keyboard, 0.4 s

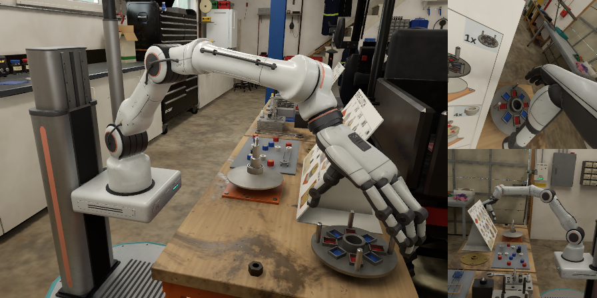R 264 341 554, 0 100 0, 71 0 -71, 136, tips 21 -31 166, 30 164 167, 6 164 168, -18 165 163, -40 162 135. Base. Camera 419, 0 33 94, 100 -1 0

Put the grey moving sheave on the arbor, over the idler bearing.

> d1 f30 s1
